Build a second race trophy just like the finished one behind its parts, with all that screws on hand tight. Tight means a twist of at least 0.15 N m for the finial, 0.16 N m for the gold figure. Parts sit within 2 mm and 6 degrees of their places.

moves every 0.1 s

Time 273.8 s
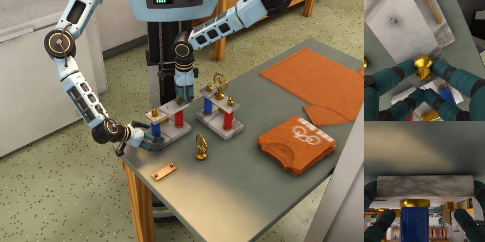C543 R468743488561562549437501578092t519447631i519555631m481544632r481456632e401656504 L499713508499600500485500599014t518515630i519484631m481495630r481505630e561613504

Rt500510501i500482501m500495500r500505500
Rt500517500i500472500m500484499r500517499 L501499501500502500500
Rt500525500i500460498m500472497r500528497 L501499500500506500500
Rt500522500i500466499m500482498r500518498 L502499499500511500500
Rt500516501i500474501m500499500r500503500 L502499498499516500500
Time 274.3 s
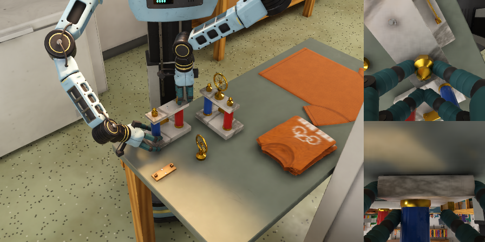C543 R468743488561562549437500578090t519449631i519555630m481524630r481467632e401656504 L499713508500600500490500599014t518515630i519484631m481495630r481505630e561613504

Rt500511501i500479501m500512502r500497500 L502499497499520500500
Rt500509501i500483502m500516502r500493500 L501499497500522500500
Rt500507501i500486502m500514501r500492500 L501499497500523500500
Rt500506501i500488502m500511500r500493500 L501499497500523501500
Rt500505501i500490502m500509500r500494500 L501499497500523501500
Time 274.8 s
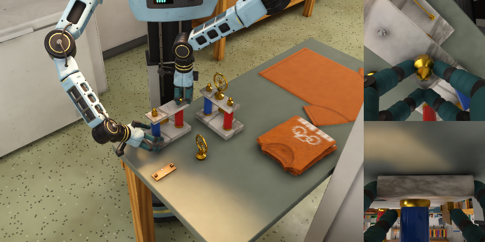C543 R468743488561562549437501578091t519448631i519555630m481540632r481459632e401656504 L499713506500600500519500598014t518515630i519484631m481495630r481505630e561612504

Ri500489502m500505500 L500499497500523500500
Rt500509501i500484501m500498500r500502500 L500499498500523500500
Rt500516501i500475501m500487500r500513500 L500499498500523500500
Rt500524500i500463498m500475497r500525497 L500499498500521501500
Rt500526499i500460497m500475496r500525496 L500498499500518500500t500479490i500534480
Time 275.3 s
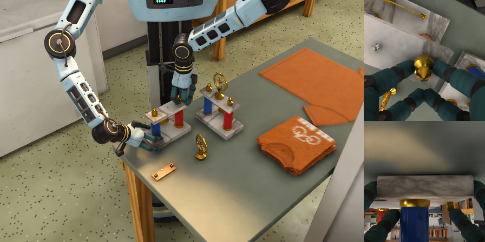C543 R468743488561562549437501578090t519448631i519554631m481533632r481466632e401656504 L499713505500600501549500587014t518515630i519484631m481495630r481505630e560612504

Rt500520500i500468500m500491499r500510499 L500498499500514500500
Rt500514501i500475501m500508501r500501500
Rt500510500i500480501m500517502r500495500
Rt500508501i500483502m500517501r500492500
Rt500507501i500486502m500514501r500492500
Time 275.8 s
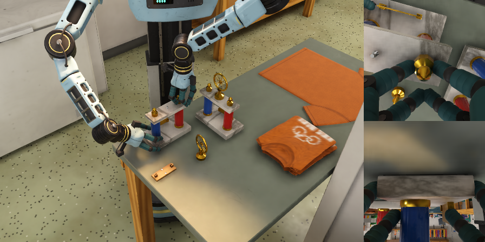C543 R468743488561562549437501578091t519448630i519555630m481535632r481463632e401656504 L499713504500600501559500581014t518515630i519484631m481495630r481505630e560612504

Rt500506501i500489502m500510500r500493500
Rt499505501i500491502m500508500r500493500
Rt499506501i500489502m500504500r500497500 L501499501500504501500
Rt500510501i500483501m500496500r500504500 L500499500500509501500e498497500
Rt500516501i500474501m500486500r500515500 L499499500500515500500
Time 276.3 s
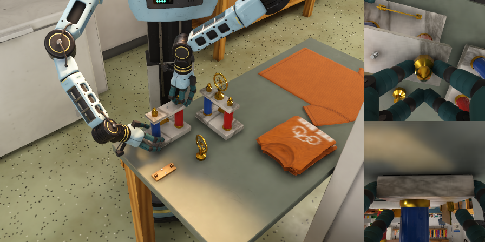C543 R468743488561562549437500578091t518447631i519555631m481545632r481456632e401656504 L499713504499600500562500579014t518515630i519484631m481495630r481505630e560612504

Rt500524500i500462498m500474497r500526497 L499498499500520500500
Rt500523500i500464498m500479497r500521497 L498498499500523500500
Rt500517500i500472500m500495499r500506499 L498498499500525500500
Rt500512501i500478501m500510501r500498500 L498498499500526500500
Rt500509501i500482502m500516502r500494500 L498498499500526500500
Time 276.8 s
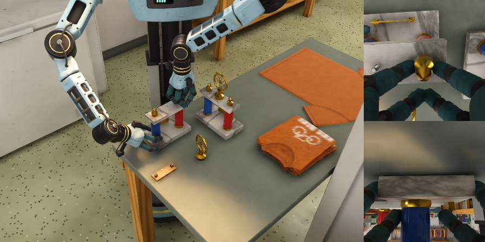C543 R468743488561562549437500578090t519449630i519556630m481526631r481466632e401656504 L498713503500600501583500556014t518515630i519484631m481495630r481505630e558611503

Rt500507501i500485502m500515501r500492500 L497498499500526500500
Rt500506501i500487502m500512500r500492500 L497498500500525501500
Rt500505501i500489502m500509500r500493500 L497498500500522501500
Ri500490502m500507500r500494500 L498499500500519500500
Rt500506501i500487502m500503500r500498500 L499499501500512500500
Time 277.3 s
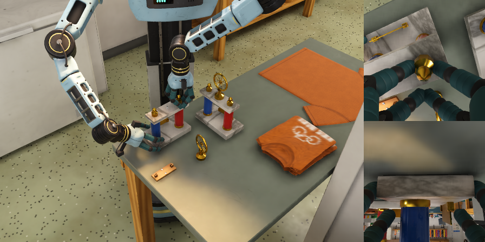C543 R468743488561562549437501578092t519447631i519555631m481544632r481456632e401656504 L496713502500600501597500526014t518515630i519484631m481495630r481505630e557611503

Rt500511501i500481501m500494500r500507500
Rt500518500i500470500m500482499r500518499
Rt500527499i500458497m500470496r500530496
Rt500523499i500463498m500480497r500520497
Rt500516500i500472500m500499500r500505499
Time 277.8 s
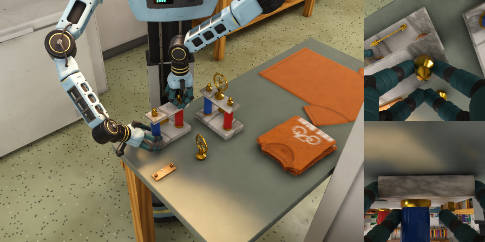C543 R468743488561562549437500578089t519450630i519555630m481522630r481467632e401656504 L496713502500600501598500521014t518515630i519484631m481495630r481505630e557611503

Rt500511501i500478501m500514502r500497500
Rt500509501i500482501m500518502r500493500
Rt500507501i500485502m500516501r500492500 L501498502
Rt500506501i500488502m500512500r500493500
Rt500505501i500489502m500509500r500493500
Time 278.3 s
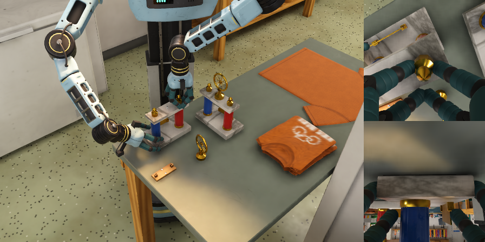C543 R468743488561562549437501578091t519448630i519555630m481540632r481460632e401656504 L496713502500600501598500521014t518515630i519484631m481495630r481505630e557611503

Ri500490502m500507500r500494500
Rt500506501i500489502m500503500r500497500
Rt500510501i500482501m500495500r500505500
Rt500516501i500473501m500484500r500516500
Rt500524500i500461498m500473497r500527497 Lt500488495i500520491m500518490r500482490
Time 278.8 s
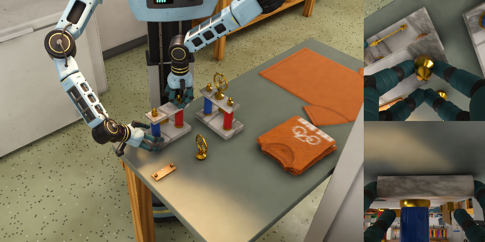C543 R468743488561562549437501578091t519448631i519555631m481540632r481460632e401656504 L496713502500600500598500521014t518515630i519484631m481495630r481505630e557611503

Rt500522500i500465499m500480498r500519498 Lt500499499i500502499m500502499r500498499
Rt500516500i500473500m500497499r500504499 Lt500502500i500498500m500498500r500502500
Rt500512501i500478501m500511501r500497500 Lt500504500i500496500m500496500r500504500
Rt500509501i500482502m500516502r500493500 Lt500509500i500492500m500487500r500513500
Rt500507501i499485502m500515501r500492500 L501499501t500510500i500490500m500484500r500515500
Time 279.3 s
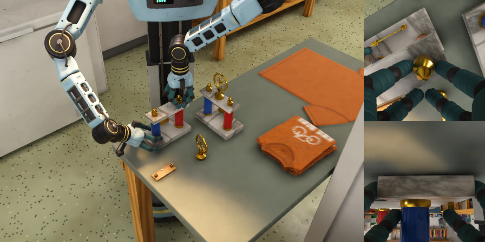C543 R468743488561562549437501578090t519449630i519555630m481530631r481465632e401656504 L496713502500600501598500521022t518518630i519480631m481492631r481509631e557611503

Rt500506501i499488502m500512500r500493500 Lt500505500i500495500r500513500
Rt500505501i499489502m500509500r500494500 Lt500500501i500501500m500492500r500508500
Ri500491502m500507500r500495500 L500499503500499500500i500502500
Rt500508501i499485502m500499500r500501500 L500498507500496500500t500499500i500502500
Rt500513501i499478501m500490500r500509500 L499498512500492500500
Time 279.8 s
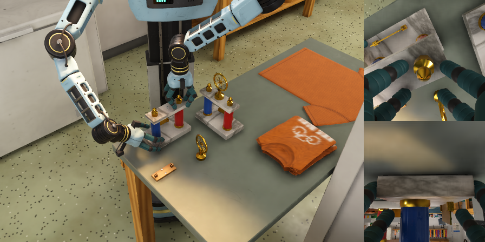C543 R468743488561562549437501578091t519447631i519555631m481545632r481456632e401656504 L496712502500600501598500522032t518524631i519475631m481477631r481524631e557611503

Rt500521500i499466499m500478498r500522498 L498498514500485500500
Rt500526499i499459497m500473496r500527496 L498498514500473500500
Rt500521500i499467499m500487498r500513498 L499499510500457500500
Rt500515501i499475501m500504501r500501500 L500499506500443500500e500501500
Rt500510501i499479501m500515502r500495500 L500499503500434500500
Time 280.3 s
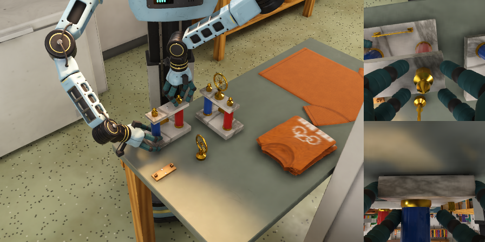C543 R468743488561562549437500578090t519449630i519555630m481523630r481467632e401656504 L495712507500600501580500560032t518524631i519476631m481476631r481524631e556611503

Rt500508501i499483502m500517502r500493500 L500499502500431500500
Rt500507501i499486502m500514501r500492500 L500499501500429500500
Rt500506501i499488502m500511500r500493500 L500499501499429500500
Rt500505501i499490502m500508500r500494500 L501500501499429500500
Rt500506501i499489502m500504500r500497500 L501500501499430500500
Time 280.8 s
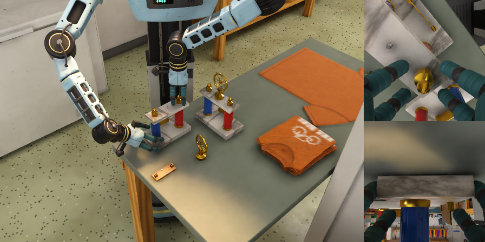C543 R468743488561562549437501578092t519447631i519555630m481543632r481457632e401656504 L494712507500600500495500600032t518524631i519476631m481476631r481524631e557613503

Rt500509501i499483502m500497500r500503500 L501499501500430501500e504504500
Rt500515501i499475501m500487500r500513500e502500499 L501499501500429501500
Rt500523500i499463498m500476497r500524497 L501499501500429500500
Ri499464498m500479497r500521497 L501500501500429500500
Rt500518500i499472500m500494499r500506499 L501500501500430500500e503506500
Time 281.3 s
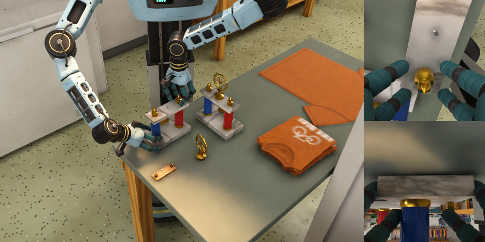C543 R468743488561562549437500578090t519449631i519555631m481526631r481467632e401656504 L493712507500600500414500551032t518524631i519476631m481476631r481524631e559616503

Rt500513501i499478501m500509501r500499500e501501500 L501500501499429500500
Rt500509501i499482501m500516502r500494500 L501499502499429500500
Rt500507501i499485502m500515501r500492500 L501499502500429500500e503507501
Rt500506501i499487502m500512500r500492500 L500499502500430500500
Rt500506501i499489502m500509500r500493500 L501500501500430500500
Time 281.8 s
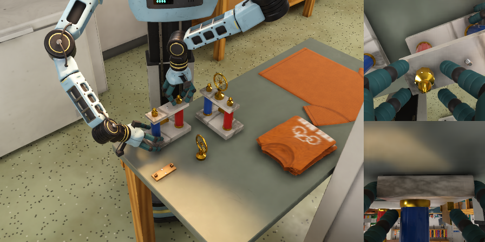C543 R468743488561562549437501578091t519448631i519555630m481540632r481460632e400656504 L493712506500600499410500457032t518524631i519476631m481476631r481524631e561618503

Rt500505501i499491502m500507500r500494500 L501500501500429500500
Rt500507501i499488501m500502500r500498500 L501500501500429500500
Rt500511501i499481501m500494500r500506500 L501500501500429500500
Rt500518500i499471500m500483499r500518499 L501500501500429500500e504509501
Rt500525499i499460497m500473496r500528496 L501500501500429500500
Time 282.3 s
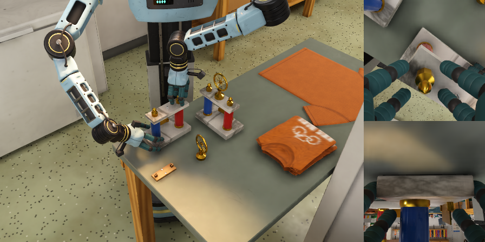C543 R468743488561562549437501578090t519448631i519554630m481539632r481462632e400656504 L494712505501600500486500401032t518524631i519476631m481476631r481524631e563622504

Rt500521500i499466499m500483498r500517498 L501500501500430500500
Rt500515501i499474501m500500501r500502500 L501500501500430500500
Rt500511501i499479501m500513502r500496500 L499500500500436500500
Rt500508501i499483502m500516502r500493500 L496500496500449500500
Rt500507501i499486502m500514500r500492500 L494501493500464500500t500498500i500504500m500503500r500497500
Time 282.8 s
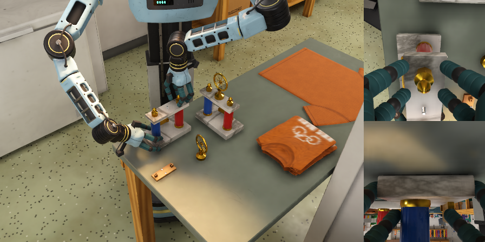C543 R468743488561562549437501578090t519448630i519555630m481531632r481465632e400657504 L494712505501600500565500424032t518524631i519476631m481476631r481524631e564626504

Rt500506501i499488502m500511500r500493500 L493502490500477500500t500493498i500512497m500511497r500489497
Rt500505501i499490502m500509500r500494500 L494502491500487500500t500497499i500505499m500505499r500496499
Ri499491502r500495500 L496501494500493501500t500501501i500498501m500498501r500502501
Rt500508501i499486502m500500499r500501500 Li500494502
Rt500513501i499479501m500491500r500509500 Li500495501
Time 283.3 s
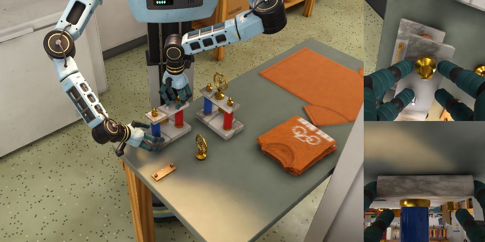C543 R468743488561562549437501578092t519447631i519555631m481545632r481456632e400657504 L492712502500600501584500445026t518522631i519479631m481479631r481521631e562628504

Rt500520500i499467499m500479498r500521498 Li500498500
Rt500524500i499461498m500475497r500525497 Lm500499500
Rt500519500i499469500m500488499r500511499
Rt500514501i499476501m500504501r500501500
Rt500510501i499481501m500514502r500495500 L501500501
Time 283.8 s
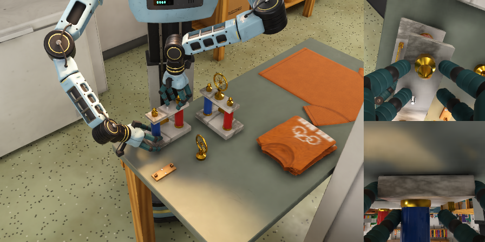C543 R468743488561562549437500578090t519449630i519555630m481525631r481466632e400657504 L492712502500600501584501446029t518523631i519477631m481477631r481522631e563628504

Rt500508501i499484501m500516501r500493500
Rt500507501i499487501m500513500r500492500
Rt500506501i499489502m500510500r500493500
Rt500505501i499490502m500508500r500494500 L501500501
Ri499490502
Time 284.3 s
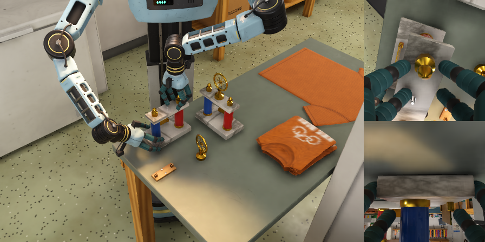C543 R468743488561562549437501578092t519447631i519555630m481544632r481457632e400657504 L492713502500600501584500446029t518523631i519477631m481477631r481523631e563628504

Rt500508501i499485502m500498500r500502500
Rt500515501i499476501m500488500r500512500 Lt500499500i500501500m500501500r500499500
Rt500523500i499464499m500475498r500524498 L501500501500499500500t500494498i500508498m500508498r500492498
Rt500525499i499461497m500475496r500525496 L502500501500497500500t500496500i500504500m500504500r500496500e499497500
Rt500519500i499469500m500490499r500510499 Lt500495500i500505500m500505500r500495500
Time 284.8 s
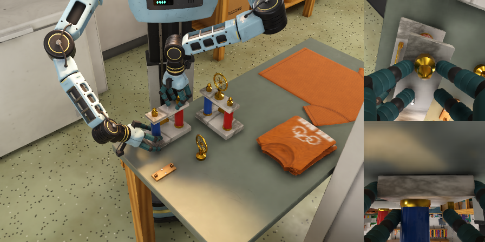C543 R468743488561562549437501578090t519449631i519555630m481526631r481467632e400657504 L492713501500600501584500446021t518519630i519482630m481482630r481518630e563628504

Rt500513501i499476501m500507501r500501500 Lt500497501i500503501m500503501r500496501
Rt500510501i499480501m500516502r500495500 Lt500495500i500499500m500504500r500496500
Rt500508501i499484502m500516501r500492500 L501500502t501500500m500505500r500495500
Rt500507501i499486502m500513500r500492500 Lm500505500r500495500
Rt500506501i499489502m500510500r500493500 Lt500501499m500505500r500495500
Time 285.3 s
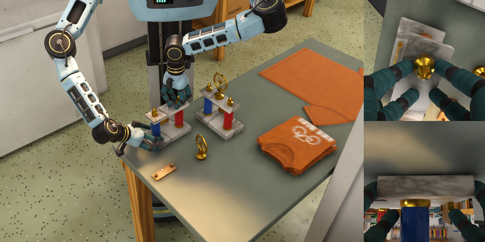C543 R468743488561562549437501578091t519448631i519555630m481538632r481460632e401656504 L492713501500600501585500448020t519517631i519481631m481487631r481513631e562628504

Rt500505501i499490502m500508500r500494500 Lm500505500r500495500
Ri499490502 Lm500505500r500495500
Rt500508501i499485502m500499500r500502500 Lm500505500r500495500
Rt500514501i499477501m500489500r500511500 Li500501500m500501499r500499499
Rt500522500i499466499m500477498r500523498 Lt500491497i500514495m500513493r500487493
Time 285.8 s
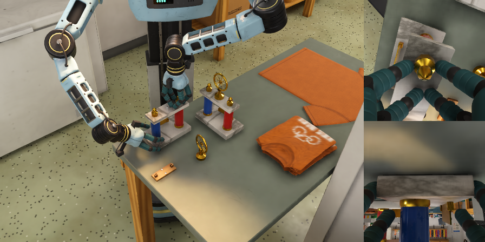C543 R468743488561562549437501578091t519448631i519555631m481542632r481459632e401656504 L492713502500600501585500448021t518519631i519481631m481492632r481508632e562628504

Rt500524500i499461498m500475497r500524497 Lt500482493i500526488m500525485r500475485
Rt500519500i499470500m500490499r500510499 Lt500478489i500532482m500531478r500469478
Rt500514501i499476501m500506501r500501500 Lt500479490m500530480r500471480
Rt500510501i499481501m500515502r500495500
Rt500508501i499484501m500516501r500493500
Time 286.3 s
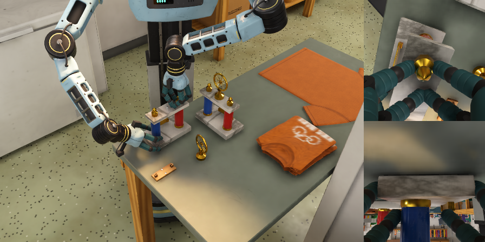C543 R468743488561562549437501578090t519449631i519555630m481530632r481465632e401656504 L492713501500600501585501448014t518515630i519484630m481495630r481505630e562628504

Rt500507501i499487502m500513501r500492500
Rt500506501i499489502m500510500r500493500
Rt500505501i499490502m500507500r500494500
Rt500506501i499488502m500503500r500497500
Rt500510501i499481502m500495500r500505500 L500498502
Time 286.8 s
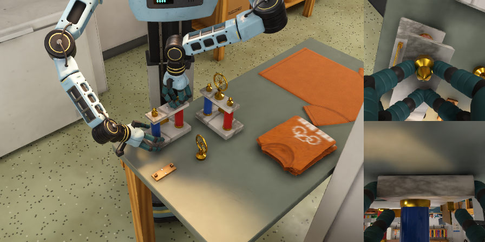C543 R468743488561562549437501578092t519447631i519555630m481545632r481456632e401656504 L492713501500600501585501448014t518515630i519484630m481495630r481505630e562628504

Rt500517500i499471500m500484499r500516499
Rt500525499i499459497m500472496r500528496
Rt500523500i499463498m500479497r500520497
Rt500517501i499471501m500497500r500505500
Rt500510501i499479501m500514502r500495500 L500498502500501500500
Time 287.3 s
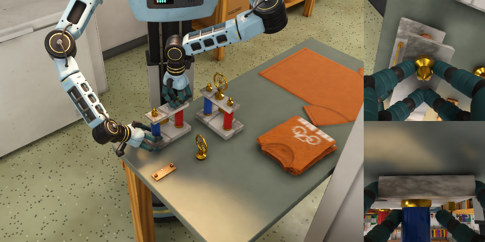C543 R468743488561562549437500578090t519450631i519556630m481521630r481467632e401656504 L492713502500600501585501448014t518515630i519484630m481495630r481505630e562628504

Rt500508501i499483502m500519502r500492500 L500498502500506500500
Rt500507501i499486502m500517501r500491500 L499498503500511500500
Rt500506501i499488502m500512500r500492500 L498498503500518499500
Rt500505501i499490502m500508500r500494500 L498498504500522499500
Rt500506501i499488502r500497500 L498498504500524500500
